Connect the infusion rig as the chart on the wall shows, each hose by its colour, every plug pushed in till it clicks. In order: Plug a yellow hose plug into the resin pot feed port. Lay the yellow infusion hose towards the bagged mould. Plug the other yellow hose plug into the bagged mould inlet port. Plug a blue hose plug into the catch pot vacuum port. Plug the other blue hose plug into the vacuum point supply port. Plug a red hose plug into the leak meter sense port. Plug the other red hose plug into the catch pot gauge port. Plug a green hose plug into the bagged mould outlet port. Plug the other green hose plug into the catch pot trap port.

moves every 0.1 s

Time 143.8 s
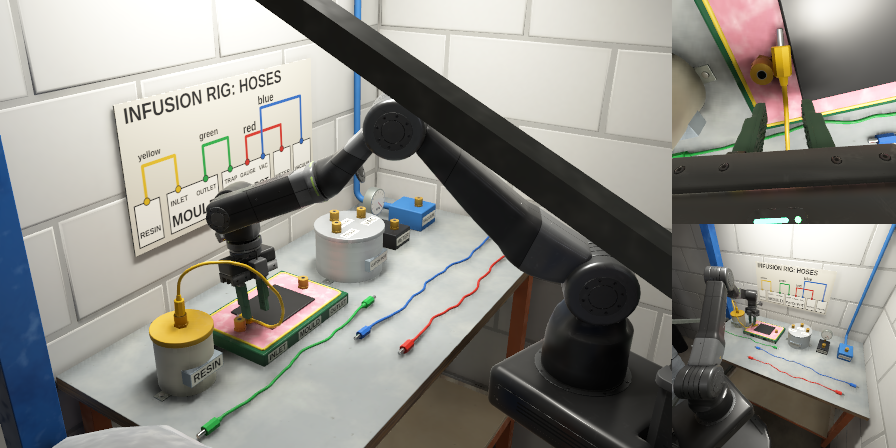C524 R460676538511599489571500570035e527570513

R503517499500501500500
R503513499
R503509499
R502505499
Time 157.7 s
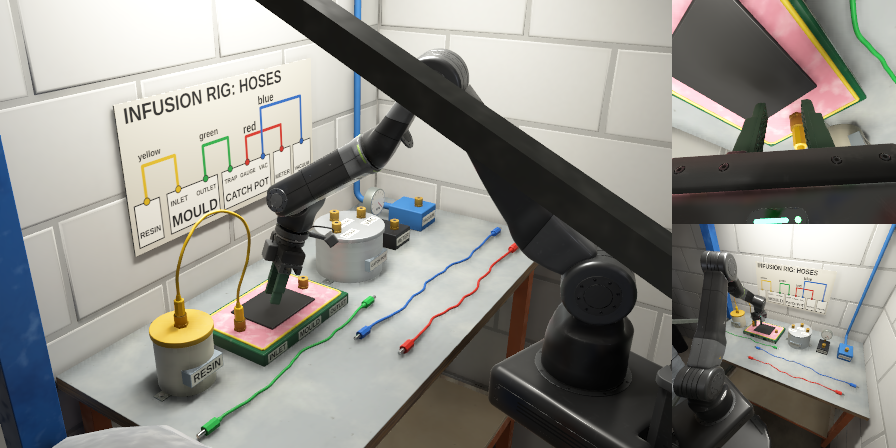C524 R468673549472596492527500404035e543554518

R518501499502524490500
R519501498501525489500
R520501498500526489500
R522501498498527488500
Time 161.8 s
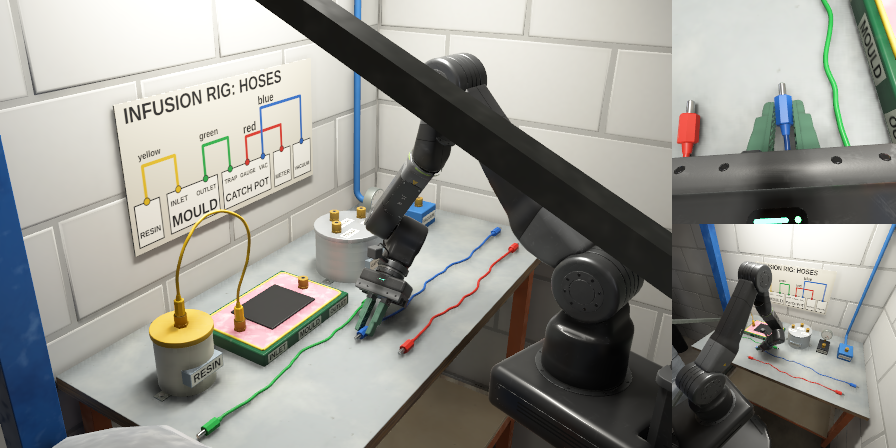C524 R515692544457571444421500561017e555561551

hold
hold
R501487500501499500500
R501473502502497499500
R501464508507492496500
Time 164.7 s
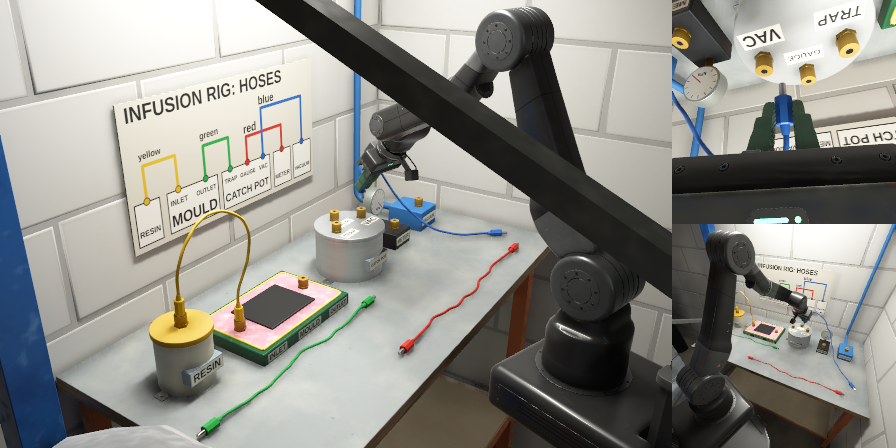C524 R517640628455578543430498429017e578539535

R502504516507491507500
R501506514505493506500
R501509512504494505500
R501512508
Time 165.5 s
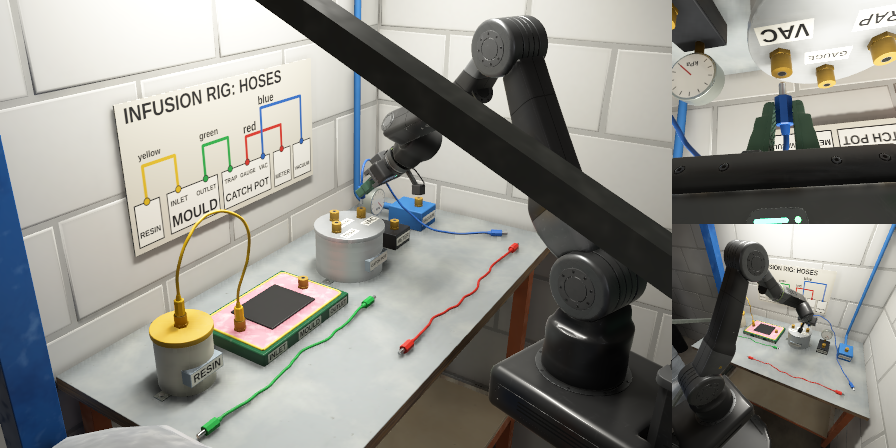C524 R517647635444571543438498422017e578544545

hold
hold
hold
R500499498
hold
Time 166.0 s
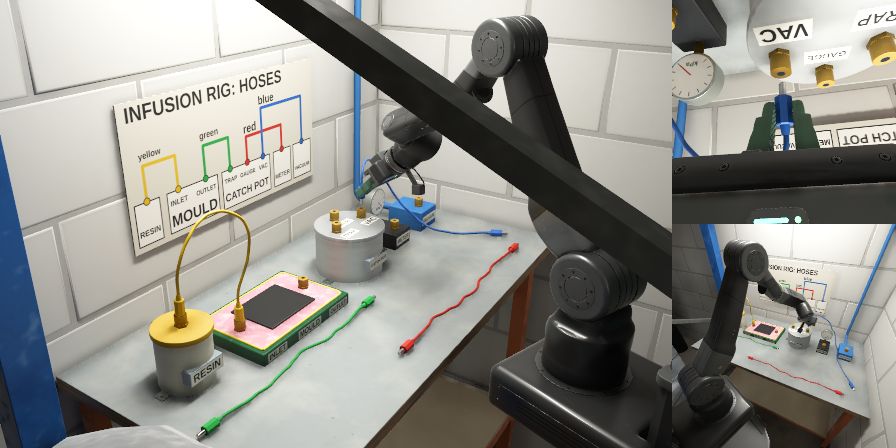C524 R517647635444571543438498422017e578544545

hold
hold
R500502500501500500500
R500505500502500499500
R500506499
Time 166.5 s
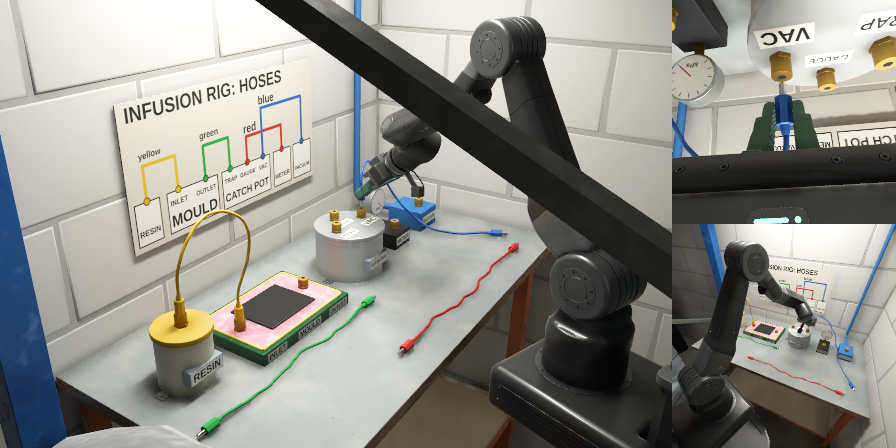C524 R517649635444571544438500422017e578544545

R500505499
R501505499
R501506499
R501507499
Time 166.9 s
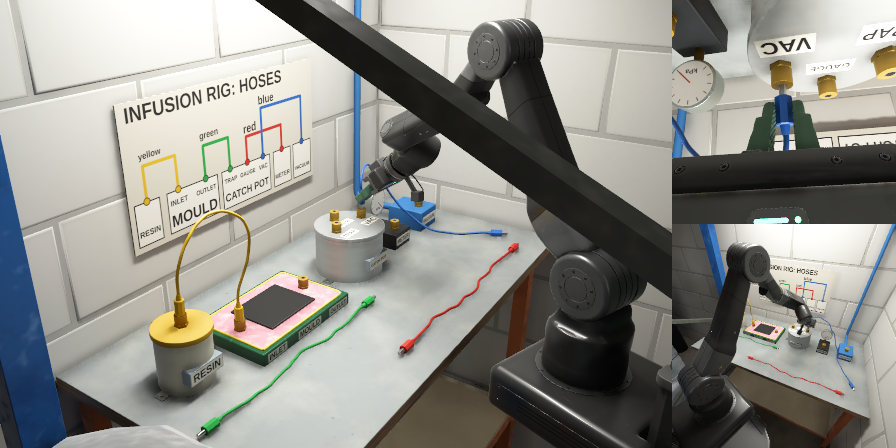C524 R517651635444570544438500422017e577545547

R501508499
R500511499
R500514499
R500513499
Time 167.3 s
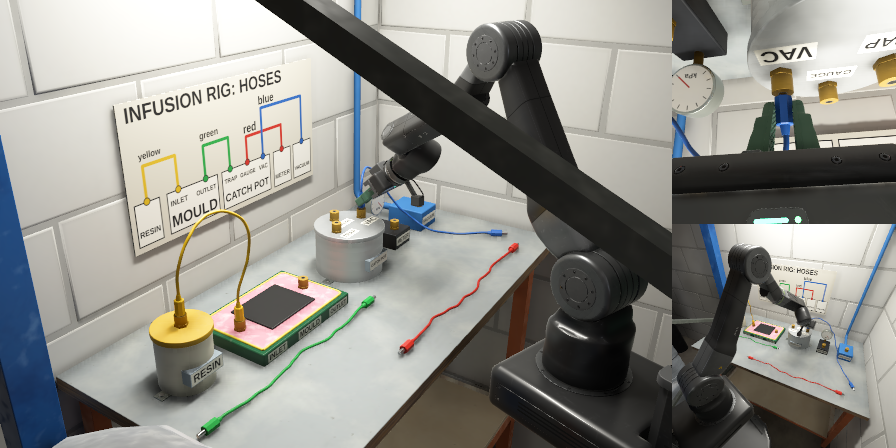C524 R517653635444569545438500422017e576546548

R500514500
R500511499
R500510499
R500504499
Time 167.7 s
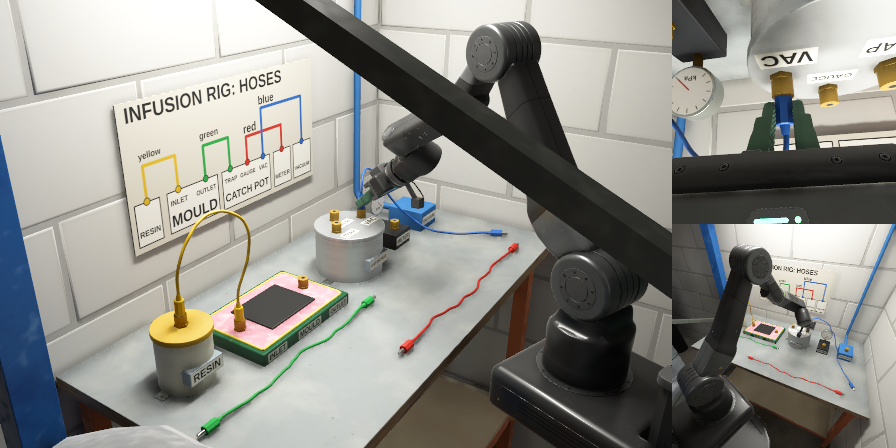C524 R517654635444569545438500422017e576547549

R500498499
R500497499
hold
hold
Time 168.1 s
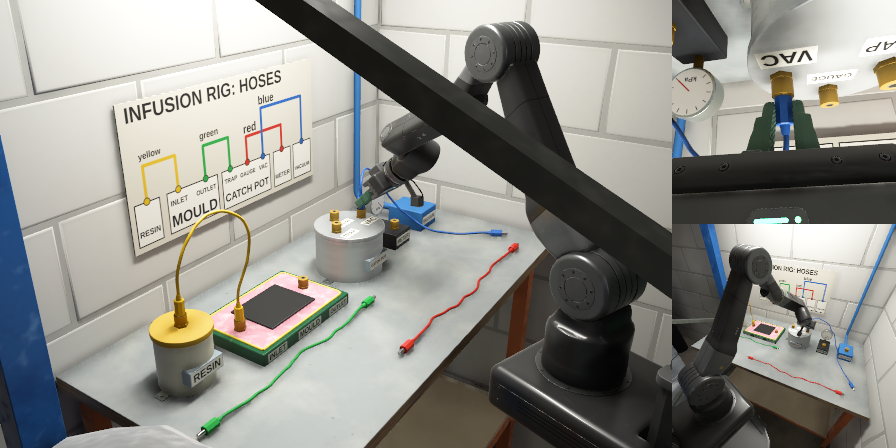C524 R517654635445571544438500422017e576547548

R500497499500500501518
hold
hold
hold
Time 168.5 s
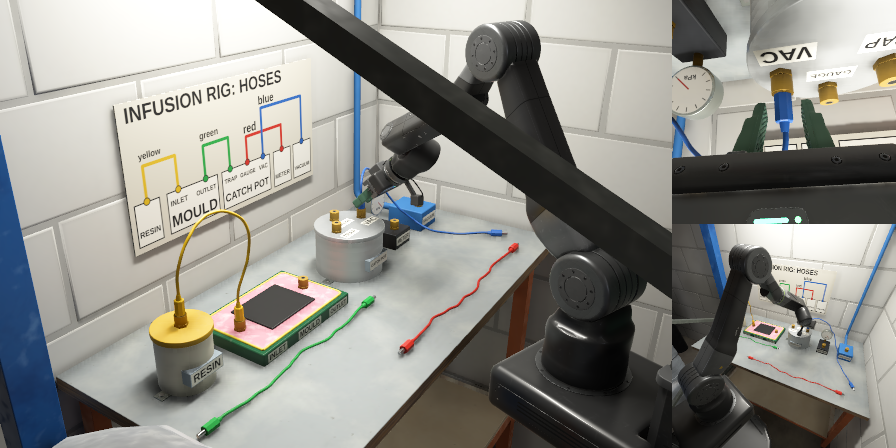C524 R517653635444570544438500422035e576546548

R501500499
hold
R507497494500500499500
R518493485
R529492484497498496500
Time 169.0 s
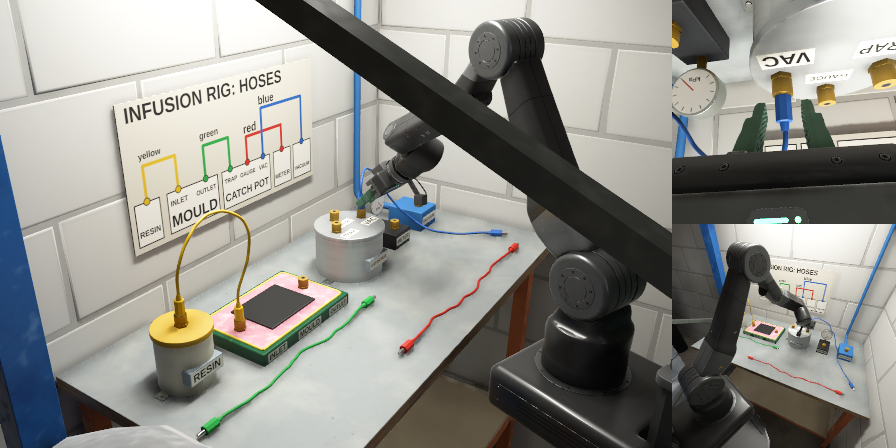C524 R520652632445571544438500422035e579544545

R535496493492495489500
R537503505488492483500
R538508513486491479500
R542511518486492478500
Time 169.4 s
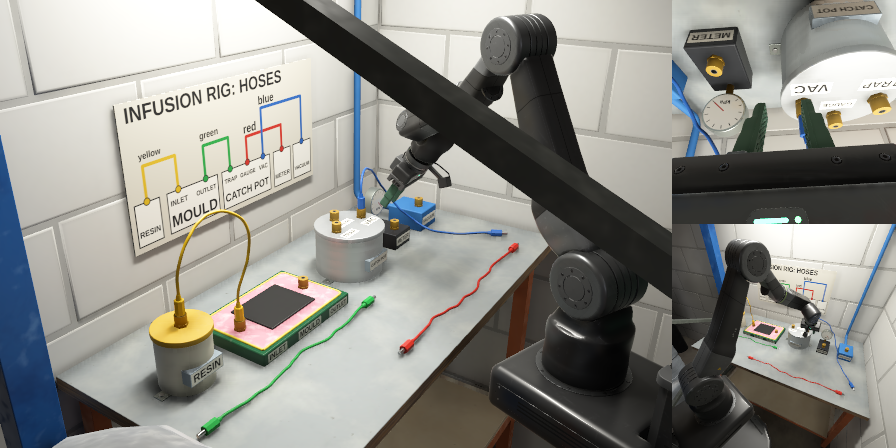C524 R535653633458587526447500415035e582544548

R546513521488492478500
R548515523489492478500
R549517524489492478500
R550518525490492479500
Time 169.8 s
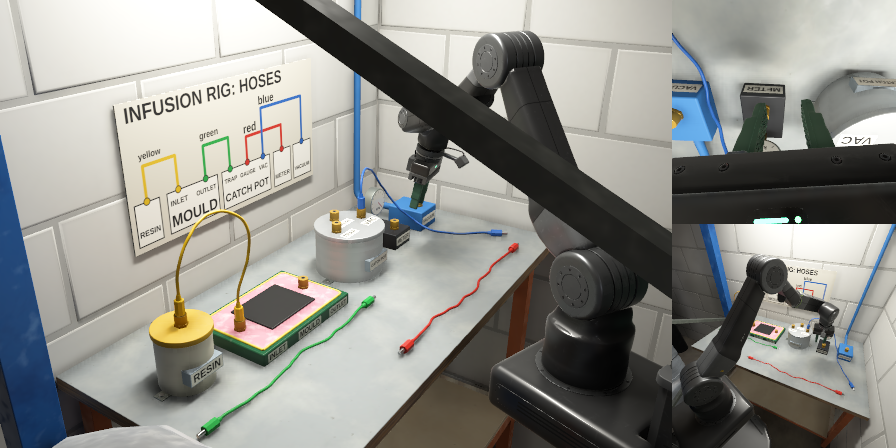C524 R555659643487599506457500410035e582554561

R551518526492492479500
R552518526493492479500
R552518525493492479500
R551517525493492478500
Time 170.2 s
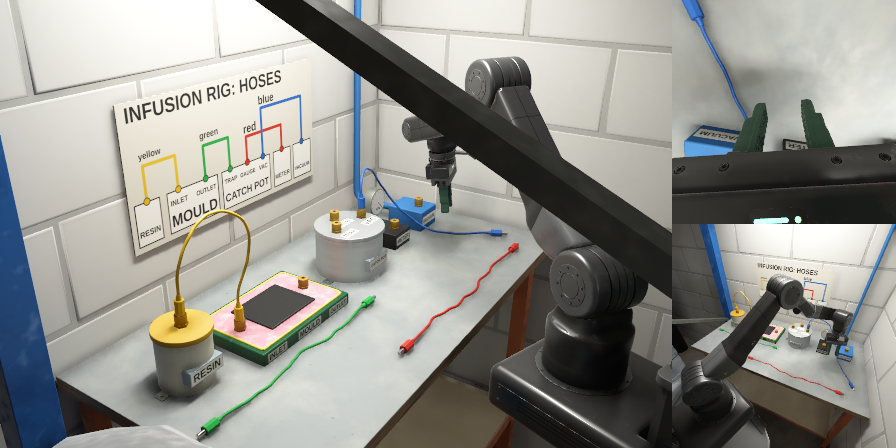C524 R577667654517598494469500405035e582568576

R551517524494492477500
R549517523495492476500
R547516521495491474500
R542515519496491475500
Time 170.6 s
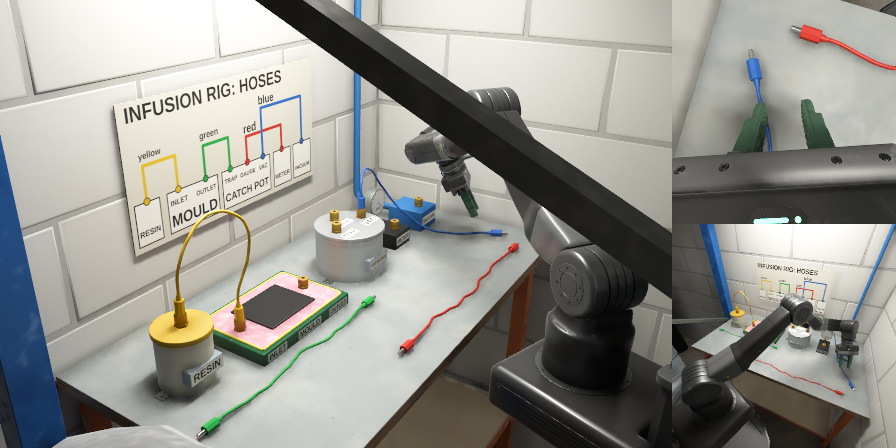C524 R599674664550586490480500402035e582586587

R536514516497492478500
R527515512498494484500
R518517507499496491500
R510514503
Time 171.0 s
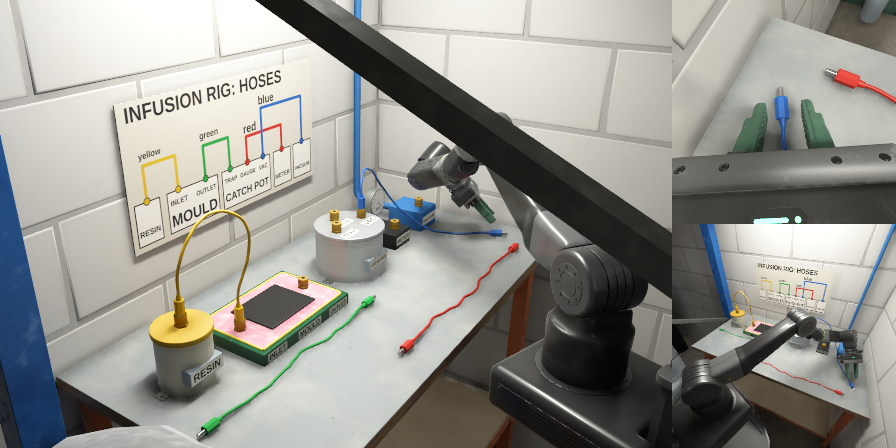C524 R611681670569571492489499401035e582600593

hold
R500500500501500499500
hold
hold
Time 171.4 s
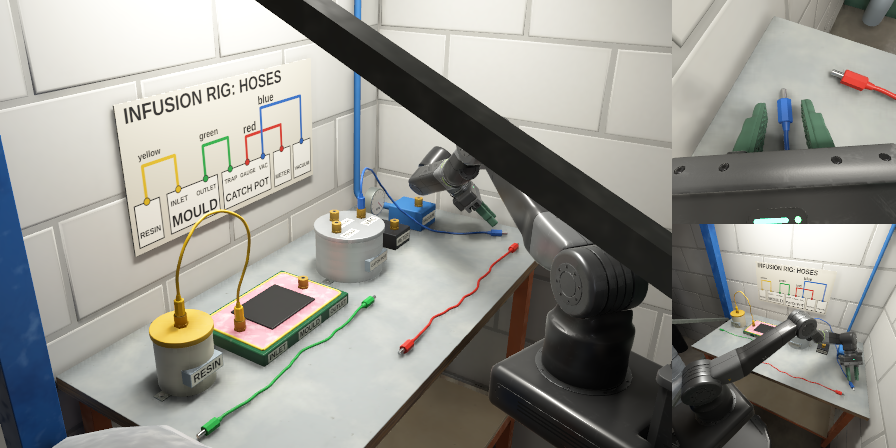C524 R612683671571571493489500401035e582601594

hold
R503507498
R506515498
R506518499
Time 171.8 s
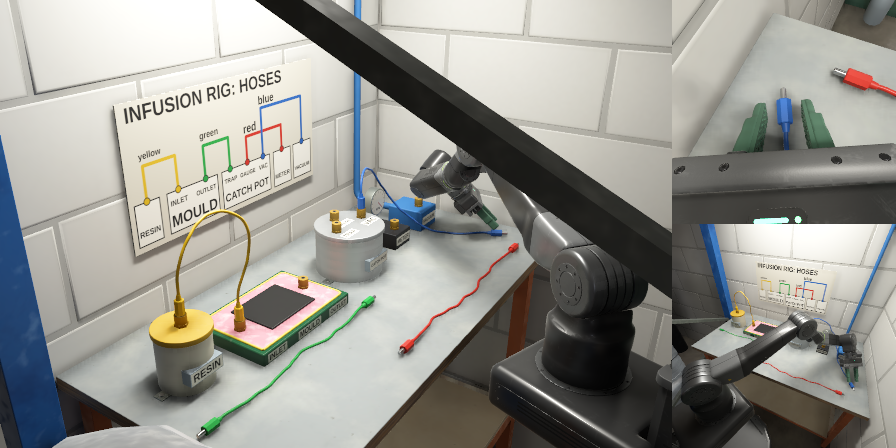C524 R613686671570571493489500401035e583603594

R504515499500499500500
R502511498
R500507498
hold
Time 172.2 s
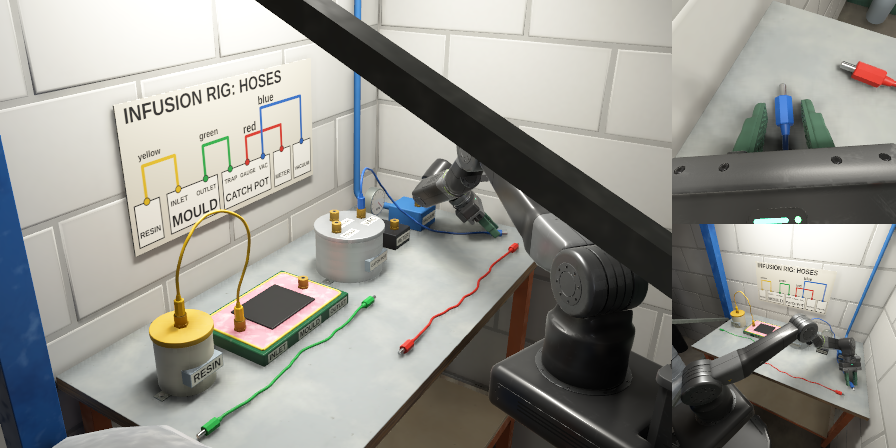C524 R614692670571571493490500400035e583606595

hold
R500499499500500501465
hold
hold
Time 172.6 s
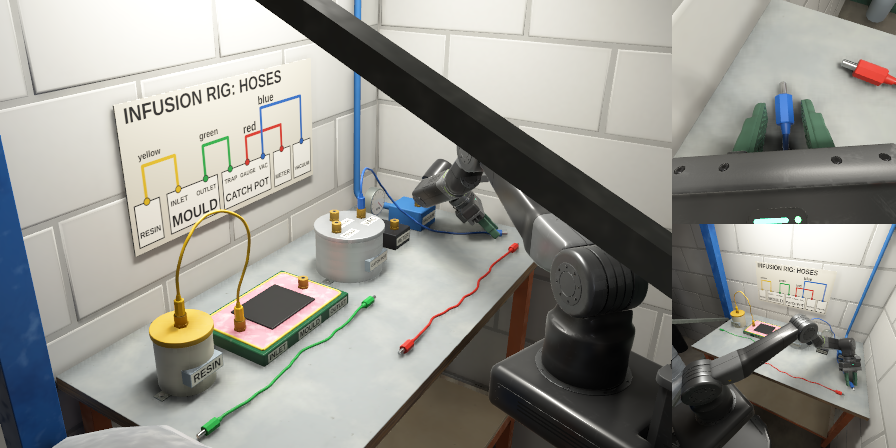C524 R614692671570571493490500400035e583606595

hold
hold
hold
hold
hold
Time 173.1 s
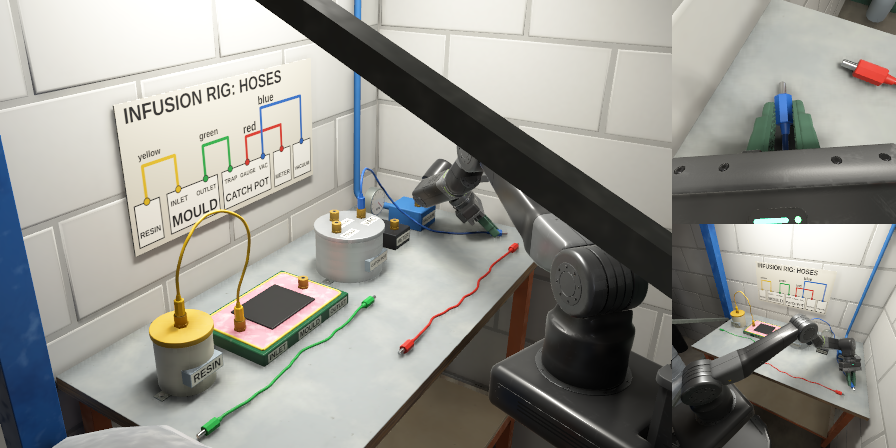C524 R614692671570571493490500400017e583606595

R498487499500501502500
R496476500501502506500
R490474503502504513500
R485481505503507520500
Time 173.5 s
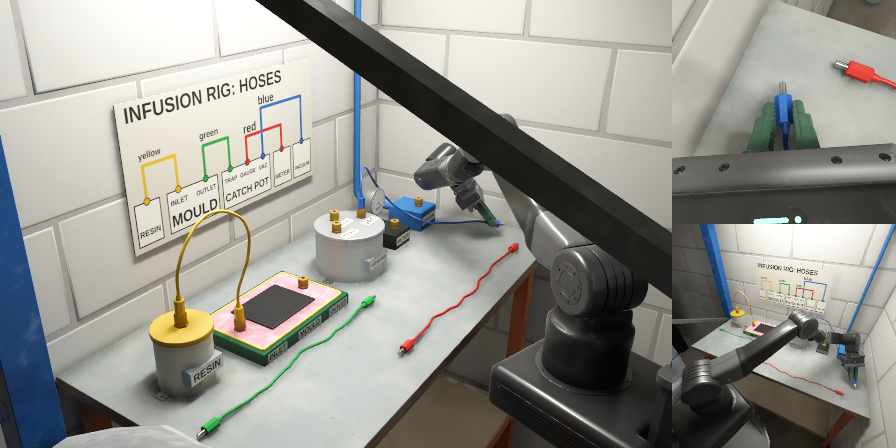C524 R611684672559580492486500401017e585600594

R480485507504509523500
R477486507505509523500
R473485508506508523500
R472484510506508523500
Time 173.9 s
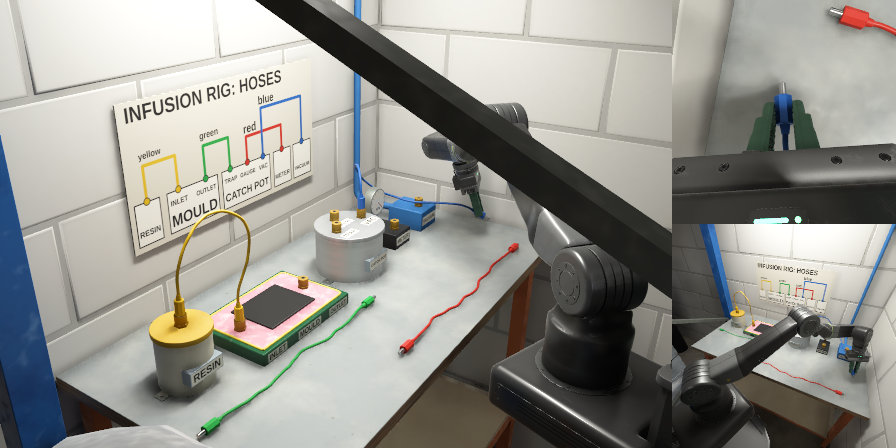C524 R601678676528596493473501404017e589593593

R470483511507508522500
R469483511507509521500
R467481511508508521500
R467481511509508521500
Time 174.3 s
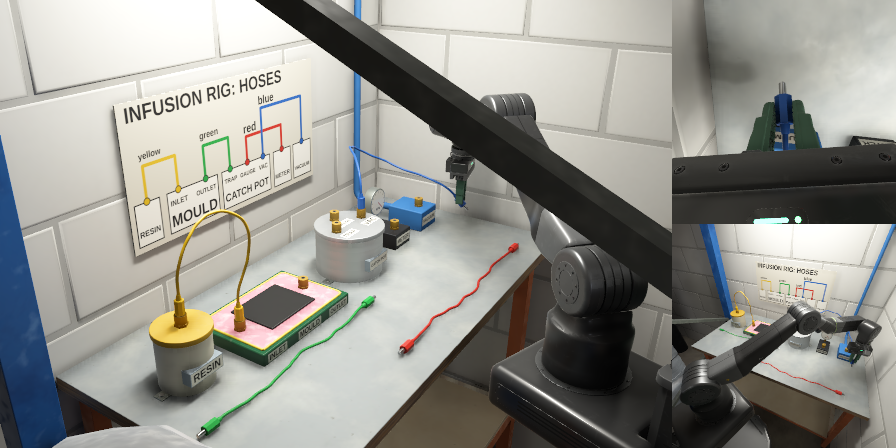C524 R587671681496600502461500408017e592588591

R468480511509508521500
R469481511510508521500
R470482510511508520500
R471483510512509520500
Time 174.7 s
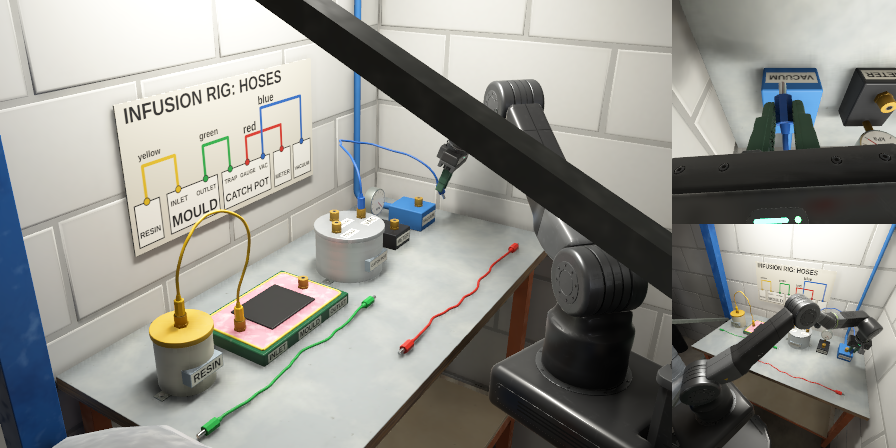C524 R573663686468593519450501413017e594580587

R473485509512509520500
R476488508513508520500
R479492506512507517500
R483496505510506514500
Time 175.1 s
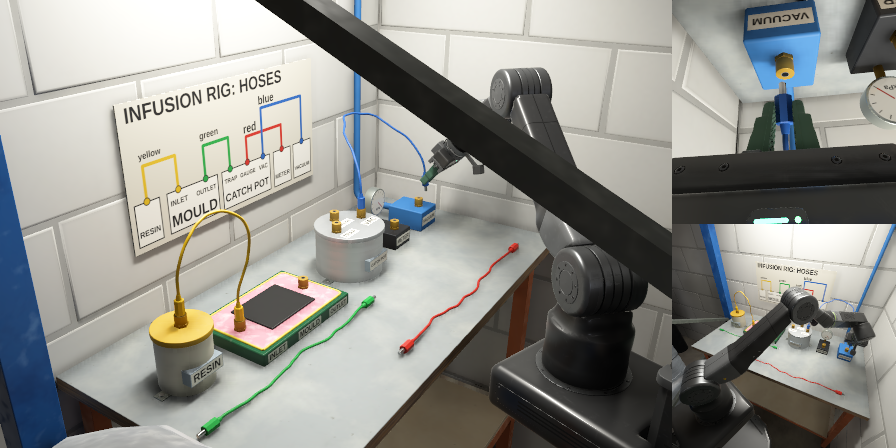C524 R563659690448576539440500420017e596573583

R488504503507504509500
R493510502504502504500
R496508500
hold
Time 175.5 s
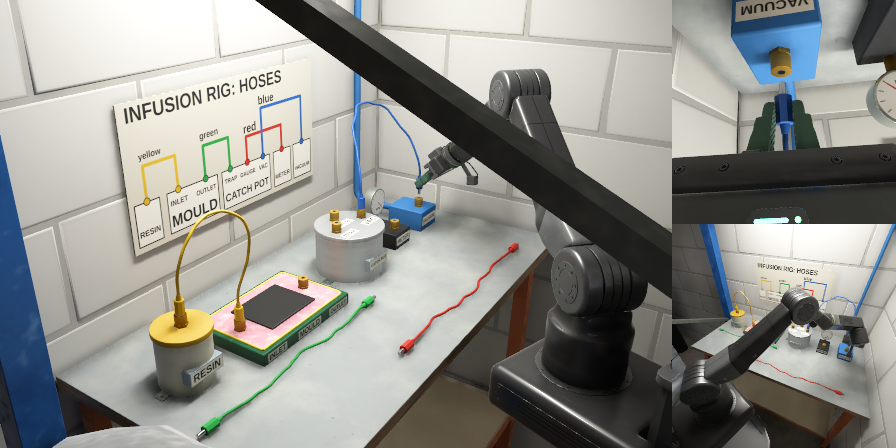C524 R560662691445571544438500422017e596574584

hold
hold
hold
hold
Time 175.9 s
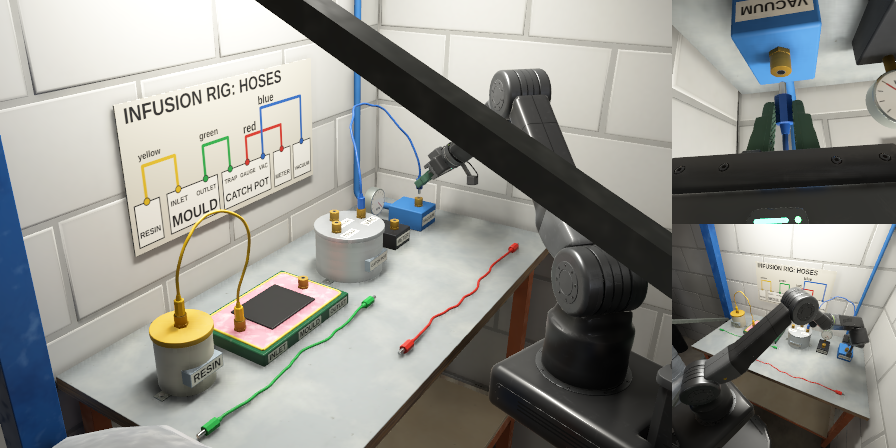C524 R560662691445571544438500422017e596574584

hold
hold
hold
hold
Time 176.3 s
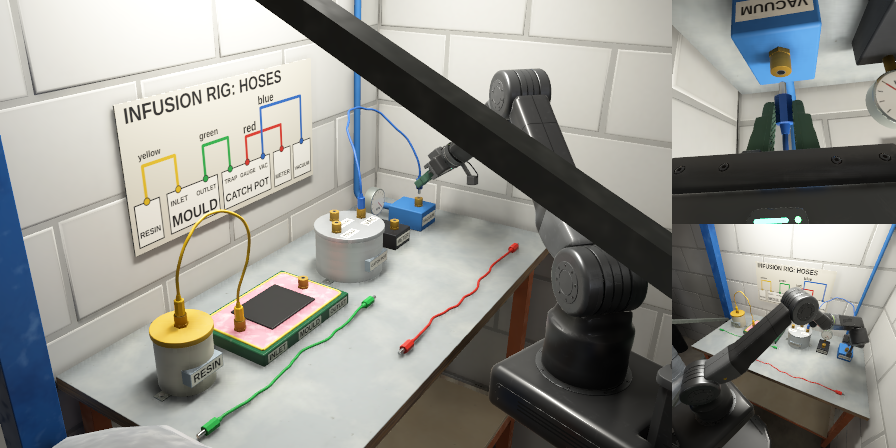C524 R560662691445571544438500422017e596574584

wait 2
R500502499500500501500
R499505500
R499506500
R499505499
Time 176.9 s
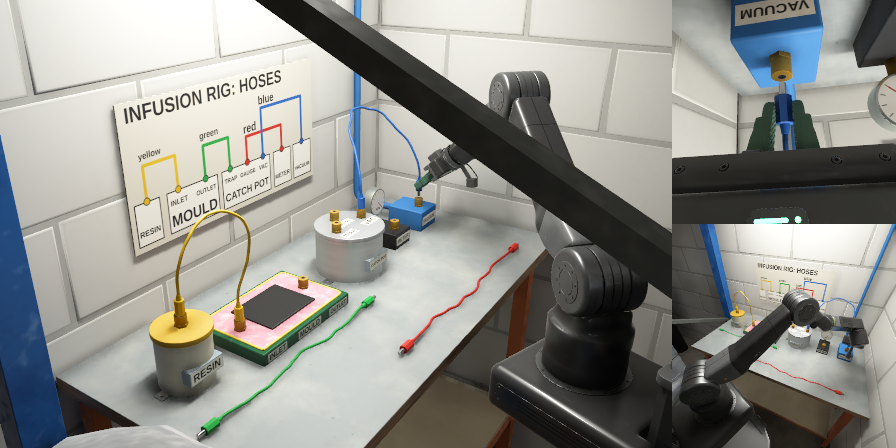C524 R560664692444571544438500422017e596575584

R500505498
R500506498
R500507498
R500509499
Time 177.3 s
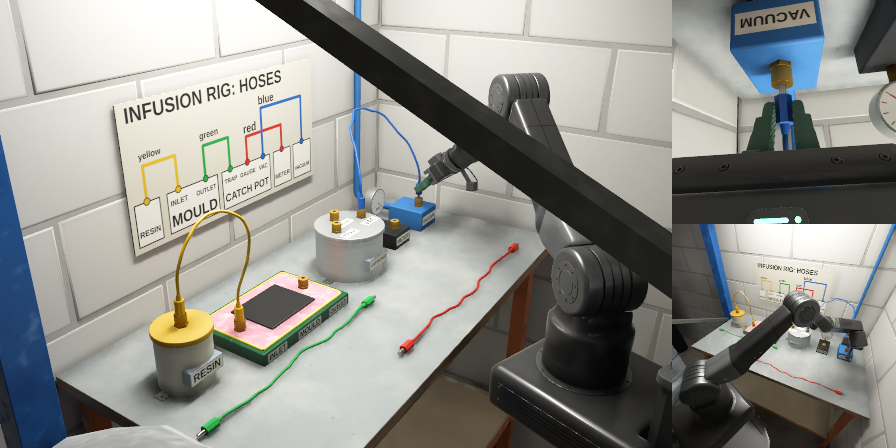C524 R560667692444570544438500422017e596576585

R500510499
R500512499
R499512499500501500500
R499514499
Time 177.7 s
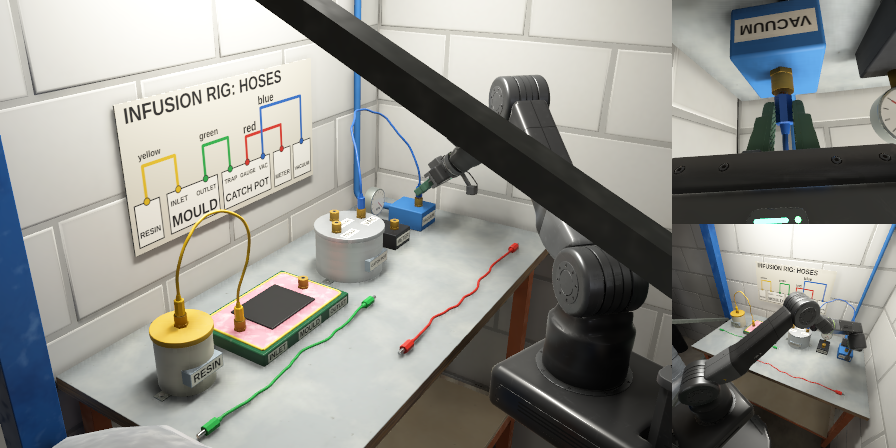C524 R560669692444569545437500422017e596578586

R499513499
R499509499
R499503499
R499497499
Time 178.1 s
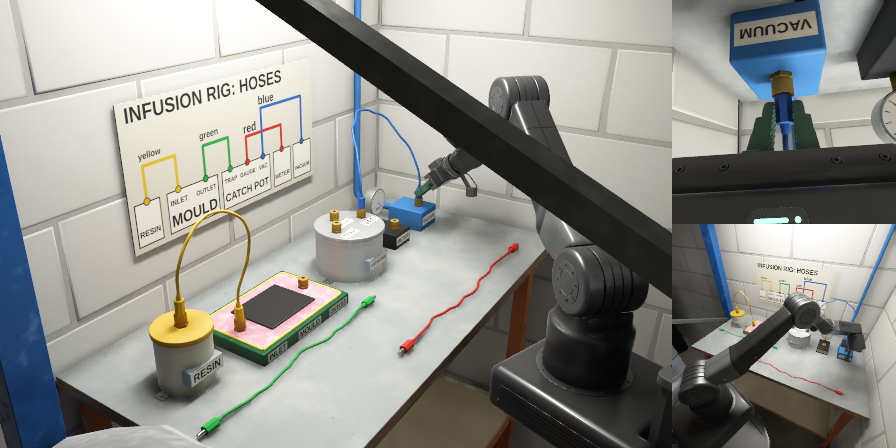C524 R560669692444569545437500422017e596578586

R499496499
hold
hold
R500496499501500500518
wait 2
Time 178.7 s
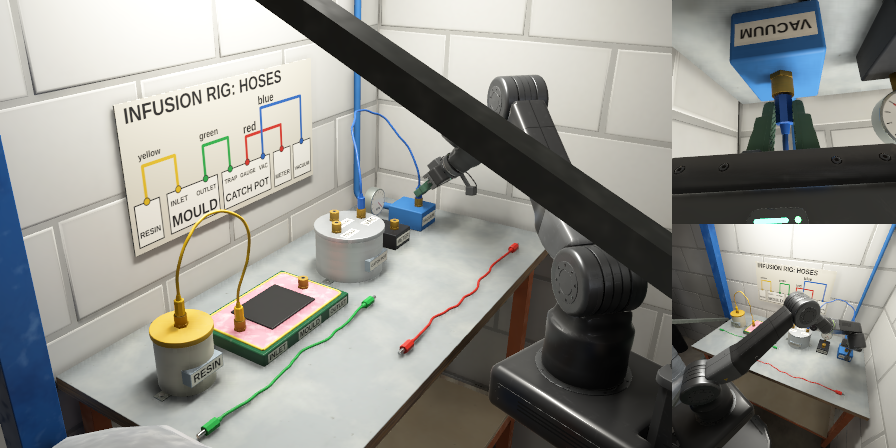C524 R560669692445571544437500422017e596577586

hold
hold
hold
R506498493
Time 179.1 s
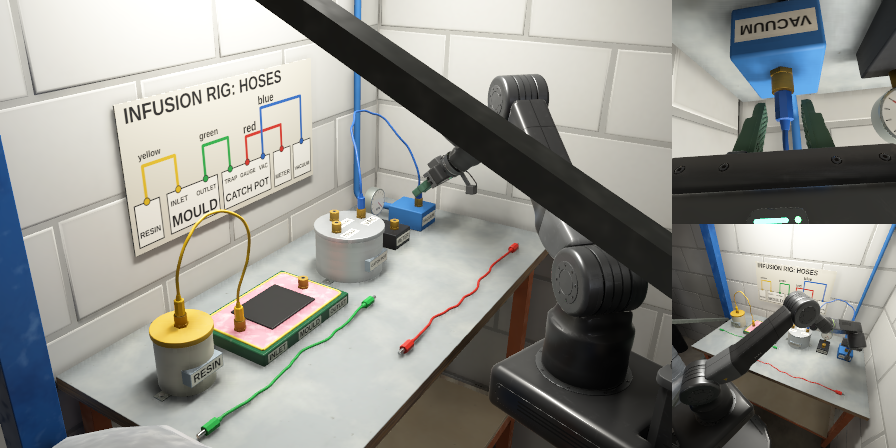C524 R560669692445570545437500422035e596577586

R517494484499500500500
R525492478497495496500
R527494477492487489500
R524497478489480484500
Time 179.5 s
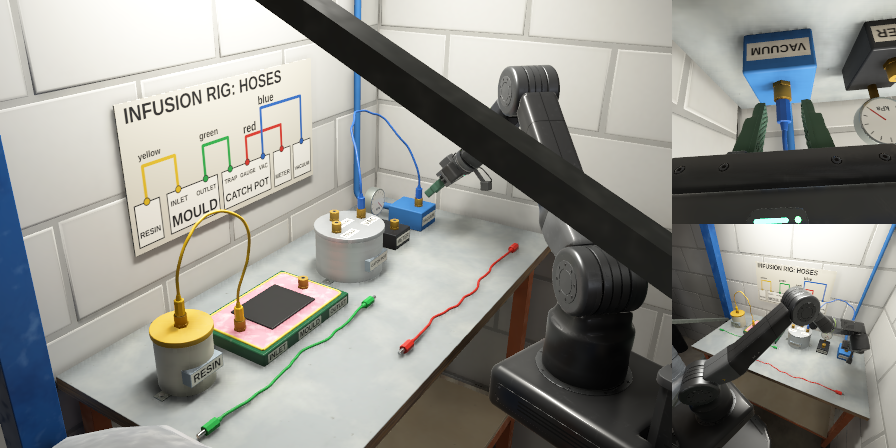C524 R570666684446576536444500417035e600572583

R521501481489478481500
R521504481491477479500
R522505480493476478500
R524506478495476477500
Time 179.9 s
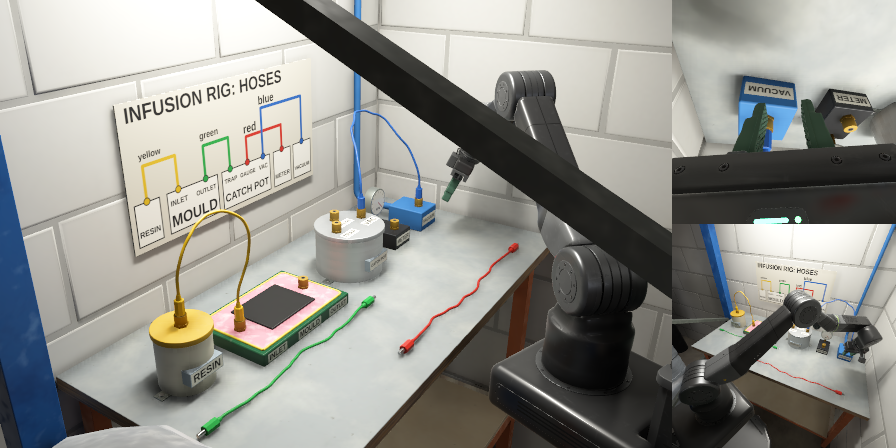C524 R579667676464593509475500403035e598575585

R525507477497477476500
R527507476498477476500
R528507475500477477500
R529508475502477477500
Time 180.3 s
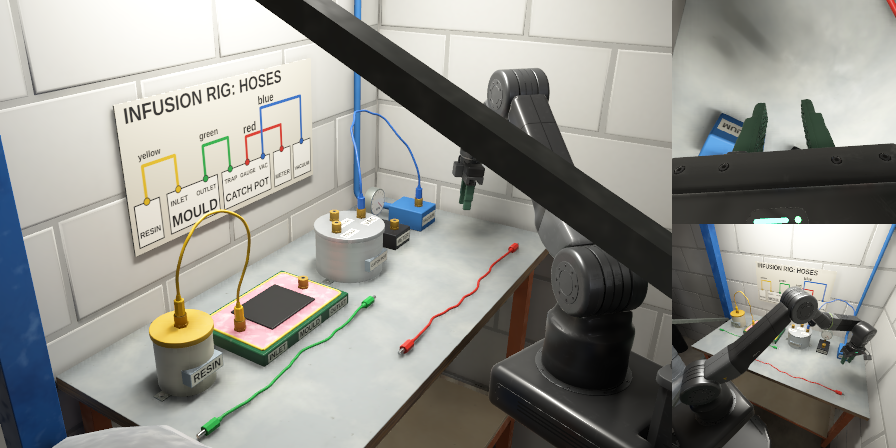C524 R591671666496600500509500400035e594572582

R529507475505477477500
R528507476507477478500
R527506477508478479500
R526506479509479481500
